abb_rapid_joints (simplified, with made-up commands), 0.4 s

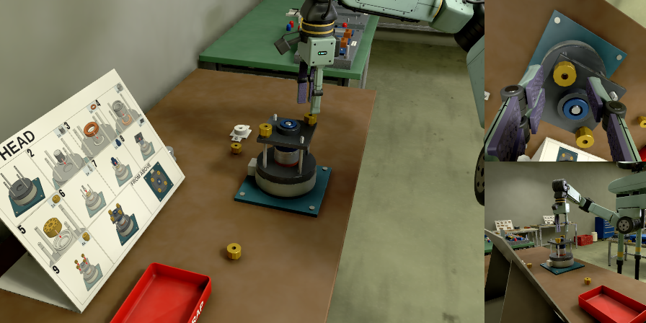R joints 86 112 -68 107 -62 103 0, 604 -186 211, 0 0 -100, -49 87 0, 44. Torso joints 617. Base. Camera 451 713 643, 28 -79 -55, -95 -32 -1
MoveAbsJ [85.5,111.6,-68.2,106.9,-62.2,102.7,-0.4], v10, fine, tool0;
g_MoveTo 44.1;
Set_torso [616.9];
Set_base [0.0,0.0,0.0];

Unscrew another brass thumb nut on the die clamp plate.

MoveAbsJ [86.3,109.9,-70.0,109.6,-64.1,100.7,0.3], v80, fine, tool0;
g_MoveTo 36.1;
Set_base [-0.1,-0.1,0.0];
